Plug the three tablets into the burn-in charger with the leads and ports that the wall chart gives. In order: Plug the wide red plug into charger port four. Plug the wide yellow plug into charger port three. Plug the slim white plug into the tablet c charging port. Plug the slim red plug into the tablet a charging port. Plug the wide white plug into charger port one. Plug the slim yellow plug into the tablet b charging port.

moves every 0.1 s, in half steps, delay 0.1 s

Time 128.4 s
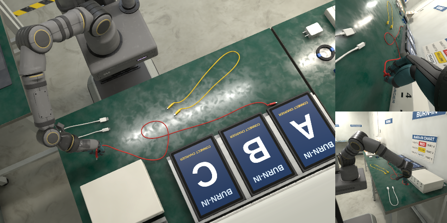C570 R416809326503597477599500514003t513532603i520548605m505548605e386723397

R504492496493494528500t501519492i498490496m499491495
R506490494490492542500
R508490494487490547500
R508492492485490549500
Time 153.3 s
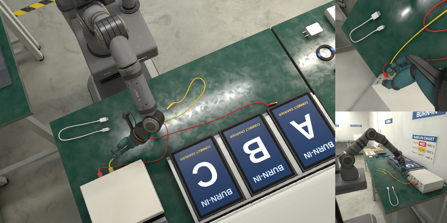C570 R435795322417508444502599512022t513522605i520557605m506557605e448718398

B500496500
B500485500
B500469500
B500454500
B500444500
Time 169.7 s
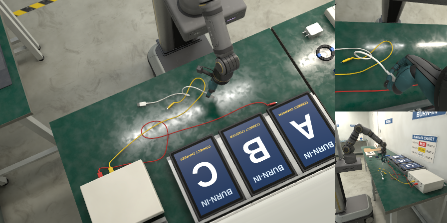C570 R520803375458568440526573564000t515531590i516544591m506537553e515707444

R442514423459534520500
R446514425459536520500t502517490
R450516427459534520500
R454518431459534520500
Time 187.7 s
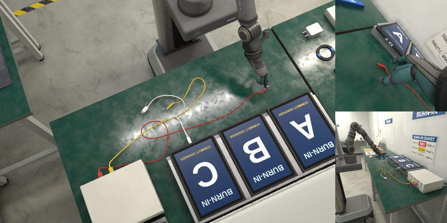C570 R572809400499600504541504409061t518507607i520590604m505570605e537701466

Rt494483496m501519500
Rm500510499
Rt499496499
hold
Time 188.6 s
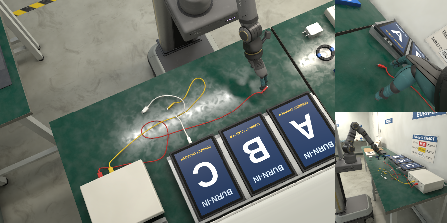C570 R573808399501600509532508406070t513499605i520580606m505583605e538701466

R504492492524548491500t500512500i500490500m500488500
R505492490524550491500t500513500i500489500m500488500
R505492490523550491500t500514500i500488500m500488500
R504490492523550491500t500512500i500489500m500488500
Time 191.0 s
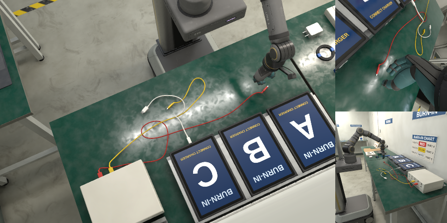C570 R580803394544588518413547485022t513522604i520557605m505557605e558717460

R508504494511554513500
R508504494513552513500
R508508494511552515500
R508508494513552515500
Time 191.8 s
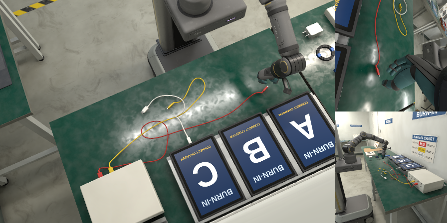C570 R583806392537593506413532538022t513522604i520557605m505557605e562729451

R506516496511550521500
R506518496511548521500
R506528496511544521500
R504538496509536517500
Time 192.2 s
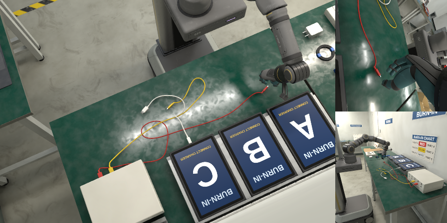C570 R584809392527596503423520560022t513522604i520557605m505557605e563737446

R502534498507524512500
hold
R498510500502506502500
hold
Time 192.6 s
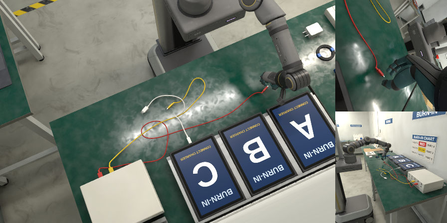C570 R584813392522597503429514569022t513522604i520557605m505557605e562743442

hold
hold
R484512497t500503500i500497500m500498500
R472524497500498500500t500504499i500498499
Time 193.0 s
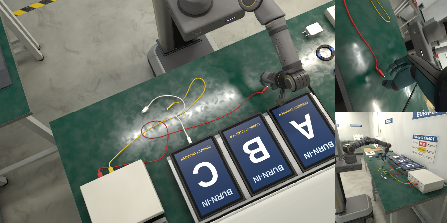C570 R584813392523597503429514569022t513522604i520556606m505556605e562743442

R472534495t501513497i500494498m500495498
R482534495t500504500i500496500m500496500
R492530496t500503499i500498500m500498499
R498524496t499496501i500502501m500500501
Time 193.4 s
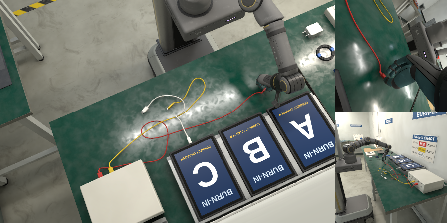C570 R581818391522597503428514568010t513529603i520551605m505552605e562744442

R500516498t500501500i500499500m500499500
R500510498t501511497i499495498m500495498
Rt500500501i500499500m500499500
Rt500508498i500496499m500496499
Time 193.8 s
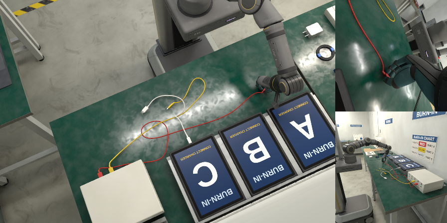C570 R581820391522597503428514568004t514533603i519549604m505550604e562746441

Rt500507497i500496499m500496499
Rt501512495i500495499m500494498
Rt502518492i499491497m499491496
Rt502518492
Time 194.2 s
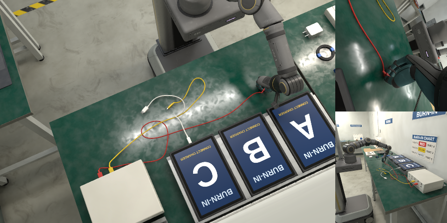C570 R581820391522597503429514568002t513534602i520549604m505549604e562746441

R500500498t502519491i498489496m499490495
R498496500m500490495
R498492500t503519491i498489496
R498486502
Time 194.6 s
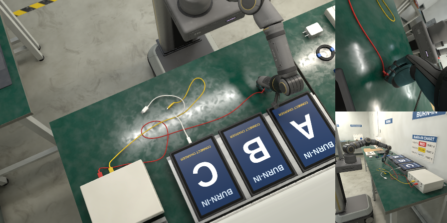C570 R581820391522597503429514568001t513534602i519548604m505548604e562745441

R496474502
R494460504
R492436506
R492418508
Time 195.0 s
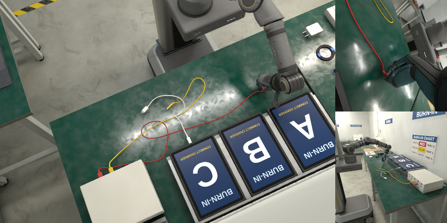C570 R580815391523597503429514568001t514534603i520548605m505548604e562742442

R492428508
hold
R496478502
hold
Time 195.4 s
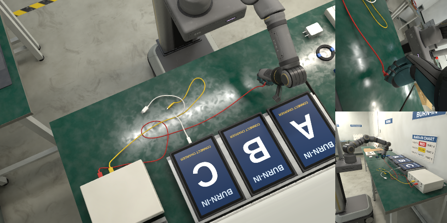C570 R579806392523597503429514568001t514534603i520548605m505548604e561737445

hold
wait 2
B500501500
R496500498
R494500498 B500503500
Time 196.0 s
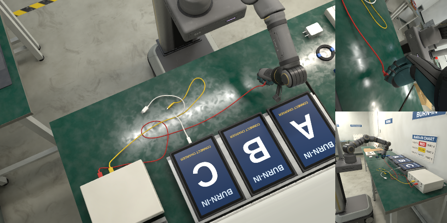C570 R580806392522597503429514568001t514534603i520548605m505548604e562737445

R490500495 B500504500
R486498495 B500505500
R484498493 B500506500
R480498491 B500507500
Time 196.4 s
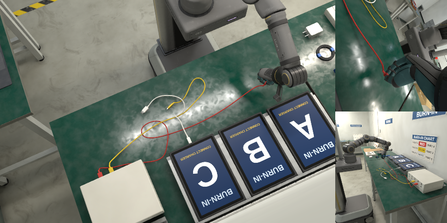C570 R580806392522597503428514568001t514534603i520548605m505548604e563736445

R480498491 B500509500
R479498489 B500510500
R475498489 B500511500
R473500489 B500511500
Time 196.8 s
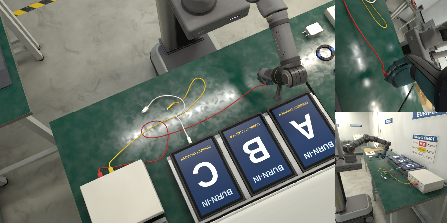C570 R580806392523597503429514569001t514534603i520548605m505548604e565736446

R469500486 B500512500
R467500486 B500513500
R465498486 B500514500
R465498484 B500514500
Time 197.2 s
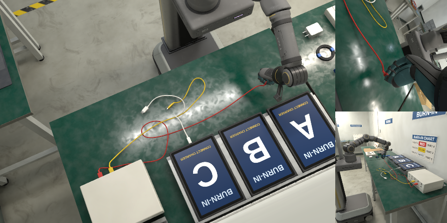C570 R580806392523597503429514568001t514534603i520548605m505548604e569735447

R463498484i498488495m499490496 B500515500
R461500484 B500516500
R459500482 B500517500
R457500482 B500517500
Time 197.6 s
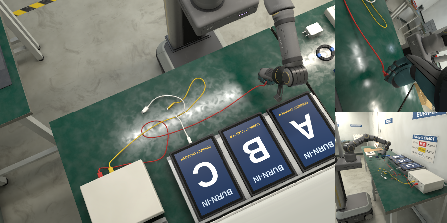C570 R581806393523597503429514569001t514534603i520548604m505548604e573735448

R455500480 B500518500
R455500480 B500518500
R455498480 B500518500
R455498482 B500518500
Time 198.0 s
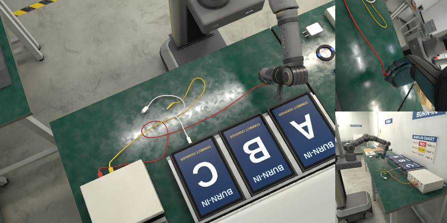C570 R581806393523597503428514568001t514534603i520548604m505548604e578735449

R451498481 B500519500
R453500481 B500519500
R453500479 B500519500
R451500479 B500519500
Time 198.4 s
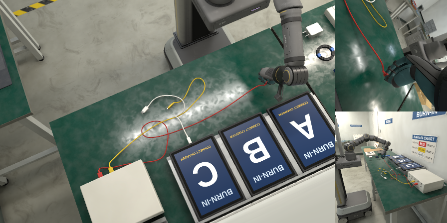C570 R581806393523597503428514568001t514534603i520548604m505548604e582735450

R453500479 B500519500
R453498479 B500518500
R455498480 B500518500
R455498480 B500518500
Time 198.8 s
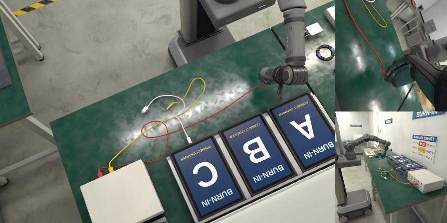C570 R581806393523597503429514568001t514534603i520548604m505548604e586735450

R457500482 B500518500
R457500482 B500517500
R457500482e487510487 B500516500
R459498482 B500515500
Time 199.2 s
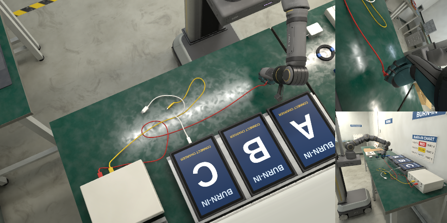C570 R581806393523597503428514568001t514534603i520548604m505548604e590736450

R461498484 B501515500
R463500484 B501515500
R465500486 B500514500
R467500486 B499512500
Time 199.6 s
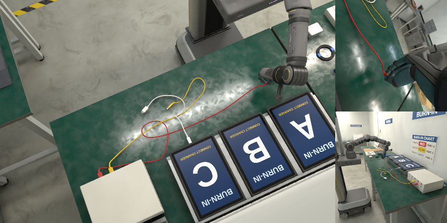C570 R581806392523597503429514568001t514534603i520548604m505548604e593738451

R469498488 B500511500
R471498486 B500511500
R475500489 B500510500
R476500491 B500509500
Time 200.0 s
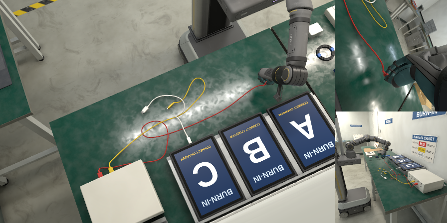C570 R580806392523597503428514568001t514534603i520548604m505548604e595738451

R476500491 B500508500
R480500491 B500507500
R484498493 B500506500
R486498495 B500504500
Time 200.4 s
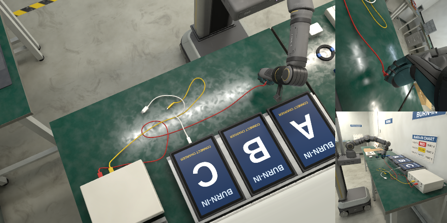C570 R580806392522597503428514568001t514534603i520548604m505548604e596739451

R490498495 B500503500
hold
R496500498
hold
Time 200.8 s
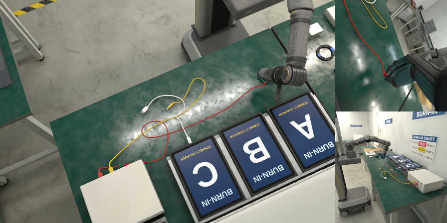C570 R580806392522597503428514568001t514534603i520548604m505548604e596739451

hold
hold
R498494502504486498500
R498490506508470494500t503521490i497486494m499488494
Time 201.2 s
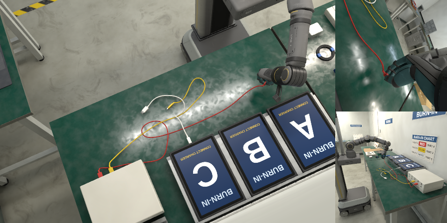C570 R579806392523597504428514568001t514534603i520548604m505548604e596739451

R498488508512456493500t503523488i497485493m499487493
R497490510515450491500
R497492512515448491500
R495494514517446491500
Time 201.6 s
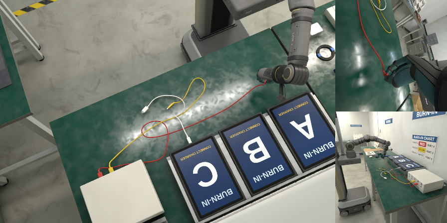C570 R579805394524596515415514551001t514534603i521547604m503547604e597738452

R495494514517446491500
R495494514519446491500
R497496516519448491500
R497496516521448491500
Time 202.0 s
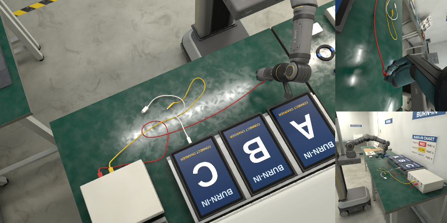C570 R578804396523593530405515527001t514534603i521547604m502546604e598736453

R499496518520448493500
R497496516520448493500
R499496518520448493500t502524488i496484493m502488493
R501496518522448493500
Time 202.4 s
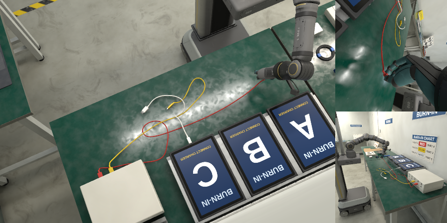C570 R578803399516588545401517502001t514533603i522547604m504547604e599734455

R501498518522448493500
R501498516524448493500t502526487i492487493m497489494
R503498516524450493500
R503498516524450493500
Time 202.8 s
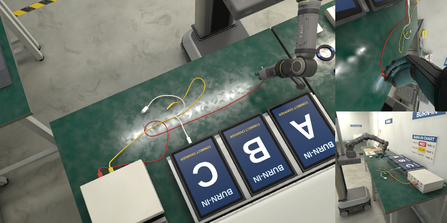C570 R578803402505581558405522478001t513532604i524543603m505548604e601732457

R503500514524450493500t505527486m499487493
R503500514526450495500
R505502512526450495500
R507502510526450495500
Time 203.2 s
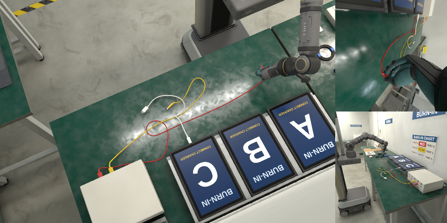C570 R578803405491573568414528458001t513532604i523543603m506547604e602730459

R507502510528450495500
R510502509528450495500t506527486i493487493m498488494
R510502509528450497500
R512502507528450497500
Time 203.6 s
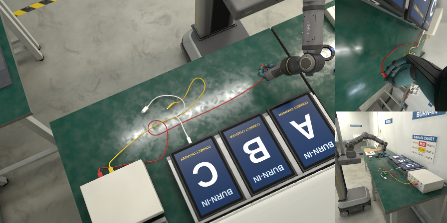C570 R579803406474563573427537442001t513532604i520545604m506547604e603729460

R512504507528452497500i497487494m498489494
R512504505528452499500i498488494
R512504503530452500500
R514504501528454499500
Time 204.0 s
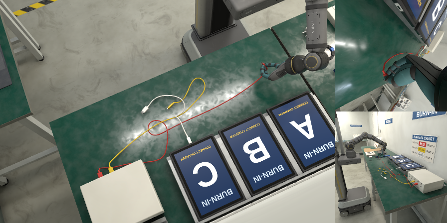C570 R581803407456553573443547432000t516534603i517549605m504545603e604729461

R510504501522466499500
Rt501523487i501483493
hold
Rt499522488i500482492
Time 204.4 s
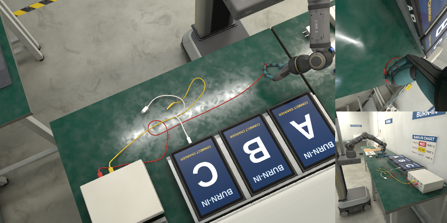C570 R582803407446546570454554429000t518535603i520550605m504544603e605730461

Rt498523488i497480491
hold
Rt497520489i500481492
hold
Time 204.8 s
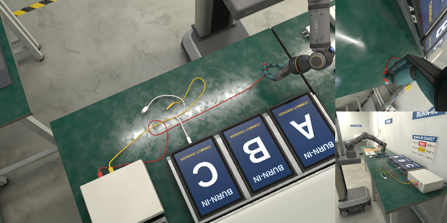C570 R582803407446546570454554429000t518537602i517550605m504543603e605730461

Rt495520489
R500500500500498500500i495480490
R504500500508486500500
R508502498516474501500
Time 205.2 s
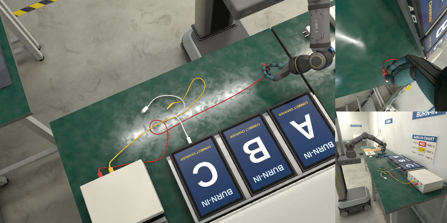C570 R582804407445546570455554429000t515536602i519549605m504546604e605730462

R512504497524462501500i498482491m500489493
R514506497530456502500
R516506495532454502500
R516508495532452504500i501482492m503488493
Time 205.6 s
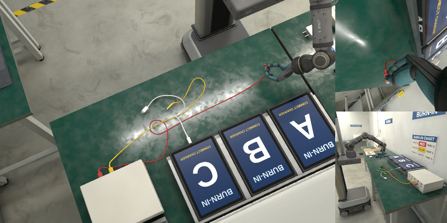C570 R583804406431536563469563429000t513536602i516550605m501545603e606730462

R518508493532452504500m503487493
R518506493532452504500
R519506491532454504500t498520490i503482492m502490494
R519506489532454506500m500492495
